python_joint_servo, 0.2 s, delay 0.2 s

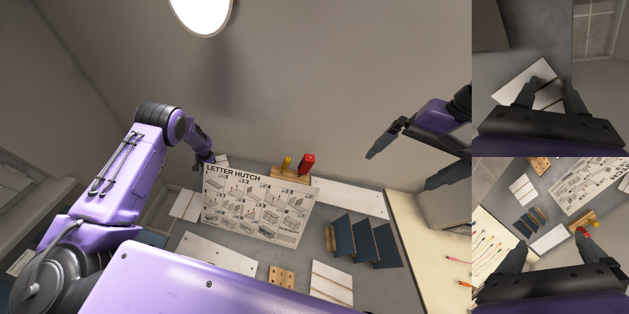R joints 155 61 60 114 79 132 -149, 378 -261 489, 0 0 -100, 50 87 0, 94. L joints 106 1 -5 76 18 -35 -18, 548 282 27, 0 0 -100, 28 96 0, 51. Torso joints 840. Base. Head 14 52. Camera 122 17 749, 60 15 -79, 24 -97 0
right.servo_j([2.702, 1.065, 1.039, 1.987, 1.381, 2.300, -2.599])
right.gripper.move(0.094)
left.servo_j([1.855, 0.014, -0.088, 1.330, 0.320, -0.617, -0.309])
left.gripper.move(0.051)
torso.move(0.840)
base.move(0.000, 0.000, 0.000)
head.move(0.246, 0.908)

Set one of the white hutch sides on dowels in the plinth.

right.servo_j([2.699, 1.060, 1.040, 1.984, 1.382, 2.298, -2.598])
left.servo_j([1.855, -0.003, -0.118, 1.349, 0.390, -0.600, -0.154])
